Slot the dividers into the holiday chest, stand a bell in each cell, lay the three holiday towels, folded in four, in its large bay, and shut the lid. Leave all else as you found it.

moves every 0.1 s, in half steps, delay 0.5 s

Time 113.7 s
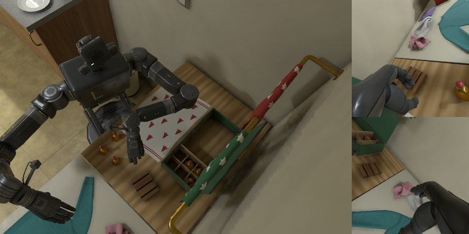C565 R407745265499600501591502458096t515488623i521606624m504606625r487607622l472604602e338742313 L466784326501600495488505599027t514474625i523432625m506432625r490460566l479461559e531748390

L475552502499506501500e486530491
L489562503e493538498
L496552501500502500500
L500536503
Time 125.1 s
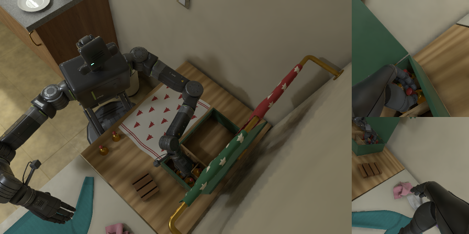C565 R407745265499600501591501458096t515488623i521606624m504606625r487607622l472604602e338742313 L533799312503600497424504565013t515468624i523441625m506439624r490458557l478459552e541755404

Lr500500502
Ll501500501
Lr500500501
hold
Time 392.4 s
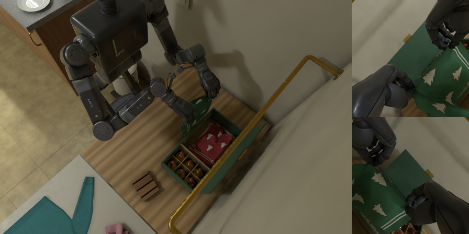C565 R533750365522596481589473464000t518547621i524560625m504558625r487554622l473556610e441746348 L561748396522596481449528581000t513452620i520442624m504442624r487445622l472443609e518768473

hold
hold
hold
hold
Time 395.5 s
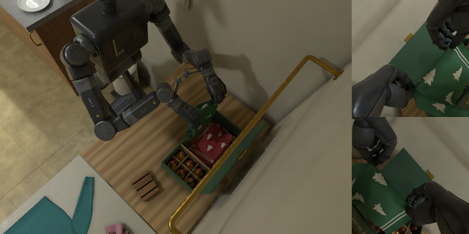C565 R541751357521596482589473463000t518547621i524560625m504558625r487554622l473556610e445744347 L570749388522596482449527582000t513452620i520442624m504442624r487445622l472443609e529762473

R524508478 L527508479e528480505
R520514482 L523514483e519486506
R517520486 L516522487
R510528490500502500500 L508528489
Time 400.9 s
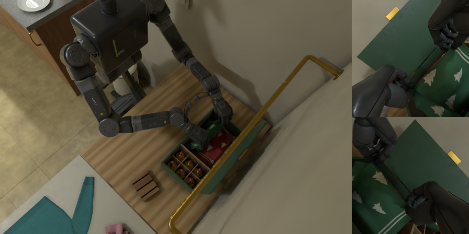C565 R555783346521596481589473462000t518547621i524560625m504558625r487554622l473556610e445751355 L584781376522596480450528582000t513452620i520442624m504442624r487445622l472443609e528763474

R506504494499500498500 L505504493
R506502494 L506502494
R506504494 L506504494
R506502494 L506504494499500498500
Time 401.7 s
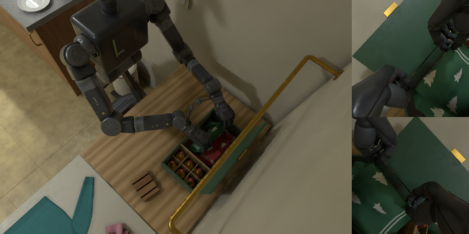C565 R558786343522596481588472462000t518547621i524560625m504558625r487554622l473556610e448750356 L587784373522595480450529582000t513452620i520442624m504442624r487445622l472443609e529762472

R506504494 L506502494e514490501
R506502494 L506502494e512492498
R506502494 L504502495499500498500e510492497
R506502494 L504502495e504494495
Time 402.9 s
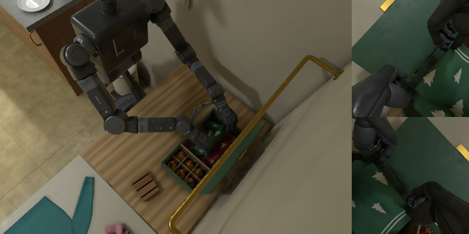C565 R563790339523595480588471463000t518547621i524560625m504558625r487554622l473556610e452749357 L592787369524595479450530581000t513452620i520442624m504442624r487445622l472443609e533758469

R506504494 L506504494
R504504495 L506504494
R504506495 L506504494497500499500
R504506495499500498500 L504504495
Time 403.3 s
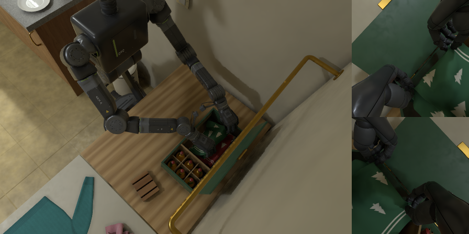C565 R564791338523595480588471463000t518547621i524560625m504558625r487554622l473556610e454748358 L593789367524595479450531581000t514452620i520442624m504442624r487445622l472443609e533758467

R505506497 L504504495499500498500
R505506497 L504504495
R504506495 L504506495
R504506495 L504506495
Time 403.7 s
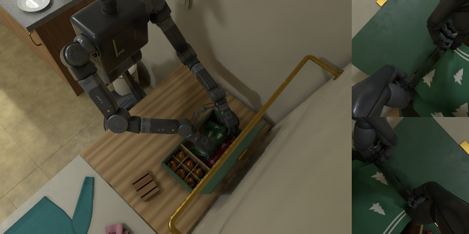C565 R566792336523595480588470463000t518547621i524560625m504558625r487554622l473556610e455747359 L595790366524595479450531581000t514452620i520442624m504442624r487445622l472443609e534757466

R503506496 L504506495
R503506496499500498500 L503506496499500498500
R503506496 L503508496
R503508496 L503508496
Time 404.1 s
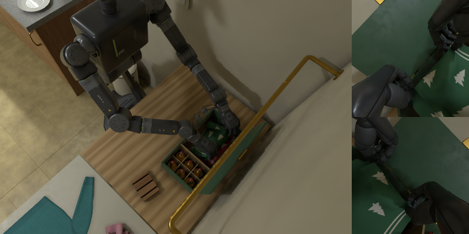C565 R567794335524595480588470463000t518547621i524560625m504558625r487554622l473556610e457747360 L596792365525594478451532581000t514452620i520442624m504442624r487445622l472443609e534756464

R504506495 L504506495
R503506496 L503506496
R503508496 L502508499
R501508497 L502508499
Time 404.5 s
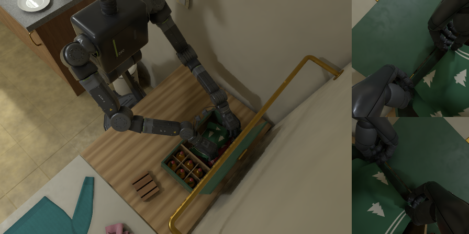C565 R568796334525595479588469463000t518547621i524560625m504558625r487554622l473556610e458747361 L597794364525594478451532581000t514452620i520442624m504442624r487445622l472443609e534755463

R501508497 L503506496
R502508499 L501506497
R502506499 L499508498
R499502498
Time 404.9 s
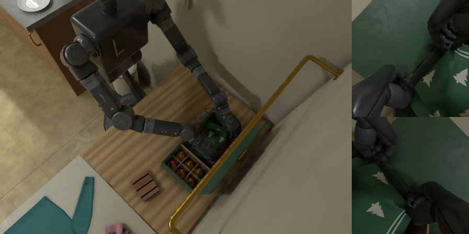C565 R569798333525595479588469463000t518547621i524560625m504558625r487554622l473556610e460746362 L599796363525594478451532581000t514452620i520442624m504442624r487445622l472443609e534754461

hold
L498498501
hold
hold
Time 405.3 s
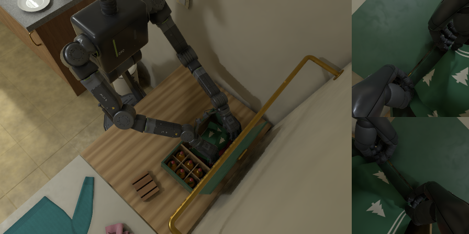C565 R570800333525595479588469463000t518547621i524560625m504558625r487554622l473556610e461746363 L599798362525594478451532581000t514452620i520442624m504442624r487445622l472443609e534754460

R498498501
hold
R496494502t501520489i496483493m500493497r500501500 L496496502t505482491i500515495m500506498r500499500
R495488503497500499500t499506497i497491497m500498499r500505500l499504500 L494492506t503496498i500507498m500501500r500496500l500496500
R493484504t498490502i497500499m500503500r500509500l500508500 L490488507t502512503i500498500m500496501r500492500l500493500
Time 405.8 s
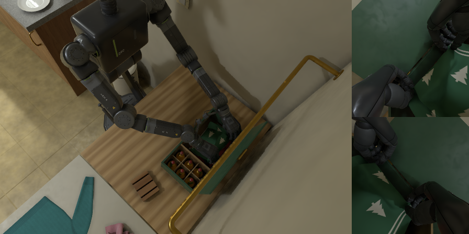C565 R570801332525595479588469463000t518547621i524560625m504558625r487554622l473556610e462746363 L599799362525594478451532581000t514452620i520442624m504442624r487445622l472443609e534754460

R493482504t498481503i498506500m500508500r500508499l501508500 L492484507499502498500t501520504i500492501m500492501r500491500l499490500
R495482503t498479503i498508500m500509500r500509500l500507500 L493482504t501522504i500490501m500491501r500492500l500492500
R495482503t499486502i499507501m500506501l500506500 L495482503t500514502i500493501m500495501
R495480503t500496500i500502500 L495480503t500504500i500498500
R493480504m500499500e495494487 L496482505
R493482504t500501500m500499500 L494482506
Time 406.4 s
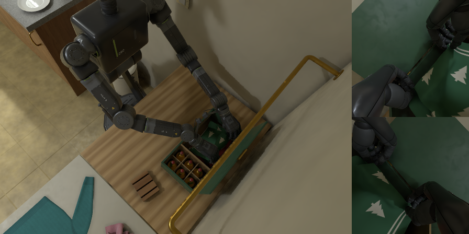C565 R570799333525594478587468463002t516542622i522559625m504560625r487560622l472561610e460746362 L598797363525594478451532581001t515457622i521442624m504440624r487440622l472438610e534755462

R495480503 L494482506
R496480502 L495480503
R496480502 L495480503
R496484502 L496482502
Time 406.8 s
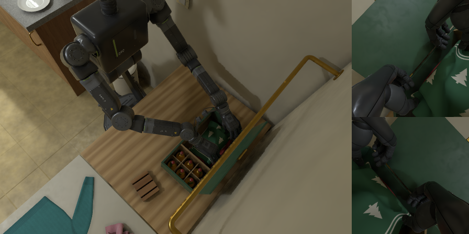C565 R569795333525594478588468463026t515526624i521567625m504567625r487567622l473568610e458746360 L598794364526594477452533581025t515474624i521433625m504433626r487433622l472432609e534755463

R496490502
hold
hold
hold
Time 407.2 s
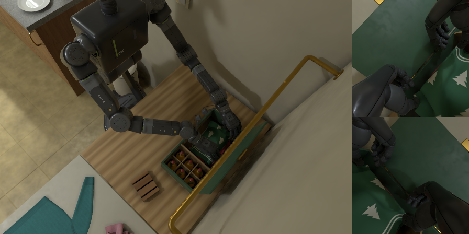C565 R568792334525594478587468463025t515527624i521566625m504566625r487567622l473569610e457745358 L597791364526594477452533581025t515473624i521433625m504434626r487433622l472432609e534756464

R494484506 L493482504
R490466510 L489466508
R483450511 L484450516
R477444512 L478444519
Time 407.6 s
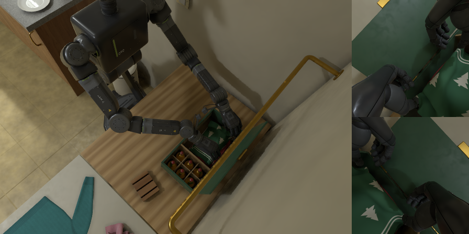C565 R568790334525594478588468463025t515527624i521566625m504566625r487567622l473569610e457745358 L597789365526594477452533581025t515473624i521433625m504434626r487433622l472432609e534756465

R472440515502502499500 L474440519500498500500
R468442517 L470442521
R467446518499502498500 L468444522498498501500
R464448517499502498500e478498480 L468446524497498499500
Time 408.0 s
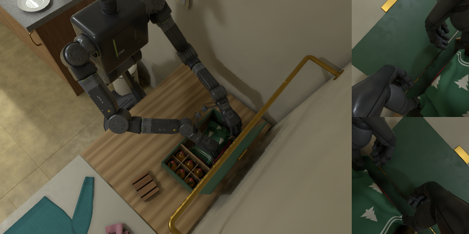C565 R567785335525594478587468463025t515527624i521566625m504566625r487567622l473569610e455745356 L595783366526594477452533581025t515473624i521433625m504434626r487433622l472432609e535756467

R462448518499502498500e477496478 L467448527499498498500
R460446519499502498500 L468446529499498498500
R460448519499502498500 L470446528497498499500
R459450517499502498500 L470448528497496499500
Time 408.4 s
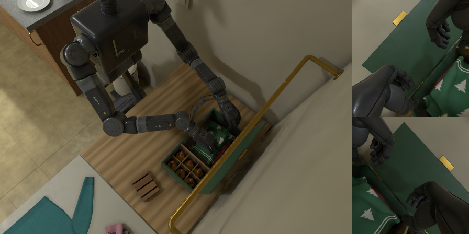C565 R561773339526594478587467462025t515527624i521566625m504566625r487567622l473569610e450746353 L589772370526594477451534580025t515473624i521433625m504434626r487433622l472432609e534758471

R461452516501502497500 L470452525
R465458515501502497500 L473458521499498498500
R473468510499502498500 L479468516
R481476506 L486476512
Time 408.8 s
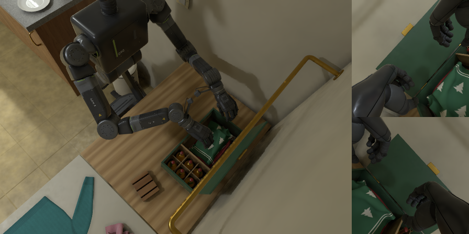C565 R553762343527593477586466461025t515527624i521566625m504566625r487567622l473569610e445745349 L583761376528593475450536579025t515473624i521433625m504434626r487433622l472432609e534759475

R488486504 L492486507
hold
hold
hold
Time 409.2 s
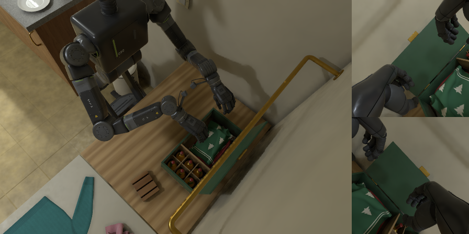C565 R546754346529593476584464460025t515527624i521566625m504566625r487567622l473569610e441745347 L578752381529592475449537577025t515473624i521433625m504434626r487433622l472432609e534760476

hold
R504512500t500502500i500499500m500498500r500499500l500499500 L501514497t500498500i500502500m500502500r500501500l500501500
R512530498t501506499i500498500r500496500l500496500 L505532493t500494499i500503499m500502499r500504500l500503500
R518548495501498502500t500502500m500498500r500498500l500497500 L507550487501502502500t500498500i500502500m500503499r500503500
R520556496499496503500t500503500r500495500l500495500 L509558484501504502500t500497500i500502500r500505500l500505500
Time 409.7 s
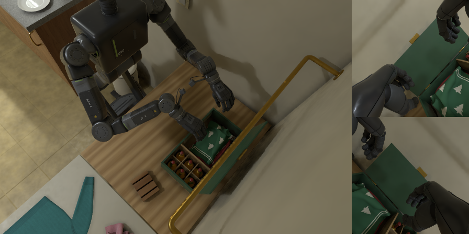C565 R545753346528593476584464460025t515527624i521566625m504566625r487567622l473569610e441745346 L577751381529592475449537578025t515473624i521433625m504434626r487433622l472432609e534760476

R521562498500496504500t501513496i500493498m500496498e504508512 L511562483503504501500t501488497i500506499m500504499
R521562500t500503500i500496500m500495500r500495500l500495500e507508512 L511560483t500498500i500503500m500504500r500505500l500505500
R521562498501498502500t500502501r500496500 L512562484503502501500t500499501i500504501
R519564497t499497502i500499501m500497501r500496500l500497500 L512564484t499502502i500502501m500503501r500503500l501503500
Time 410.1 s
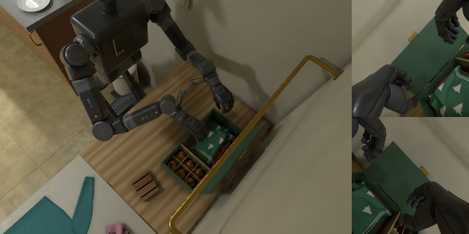C565 R547758345528593476585465460019t515531624i521565625m504565625r487564622l473566610e441747348 L578757380528593475449536578019t515469624i521436625m504436625r487436622l472434610e532761477

R519562494501498502500t500501501i500497500m500496500 L515562485500502500500t500499501i500504500m500504501r500502500
R519564490t500503500i500496500l500498500 L513564486500502500500t500497500m500501500r500502500l500502500
R518558488500498500500t501508498i500497499m500498499 L514558488t501490497i500507498m500502499
R514550488t500502500i500499500m500499500 L513550491501500502500t500498500i500501500m500501500
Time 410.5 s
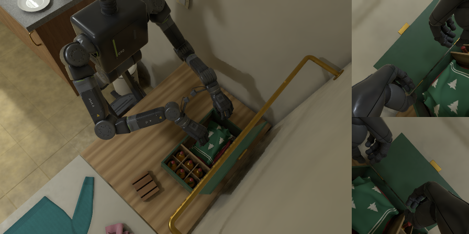C565 R552772345526594477586467462010t515535623i521560625m504560625r487559622l472561610e443749351 L581771376527593477450534580011t515465623i521440625m504440625r487441622l472439610e530762477

R510536493500500500500t500506498i500497499m500498499 L510536493t500494498i500503499m500503499
R505522497t501514494i500492497m500496498 L506522494t501487495i499506497m500505498
R502510499t499500500i500501500m500500501 L501510497t500502501i500499500m500501500
Rt501506498i500498499m500499500 L500502500m500499501
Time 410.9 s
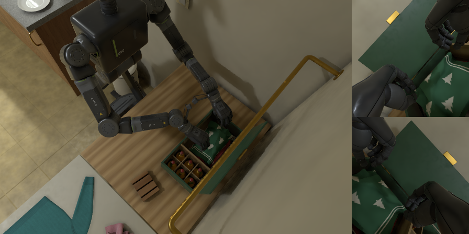C565 R556785343525594478587468463004t516538624i521557625m504556625r487557622l472558610e445751355 L584784373526594477451533581004t515462624i521444625m504442625r487443622l472442610e529763475

R498498501t502512495i499493497m500498499 Lt500506502
Rt500494502i500500501m500501500 Li500499501
Rm500502501
hold
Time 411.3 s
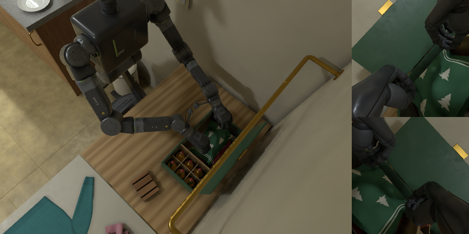C565 R558791341525594478587469463000t515545622i521555624m504554624r487557622l472558610e447752357 L586790371525594477451533581000t515456622i520446624m504446624r487444622l472442610e529763473

hold
R500496500
hold
hold
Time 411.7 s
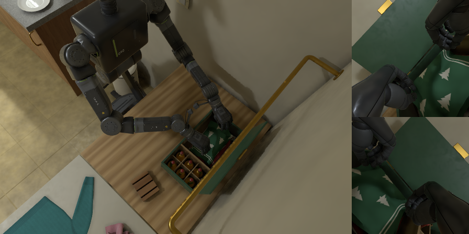C565 R558792341525594478587468463000t515541623i521556625m504555625r487557622l472558610e447752357 L586790371525594477451533581003t515462624i521444626m504445625r487444622l472442610e529763473

hold
R500498500 L499498498
R503500496 L501500497
R506502494 L503502494
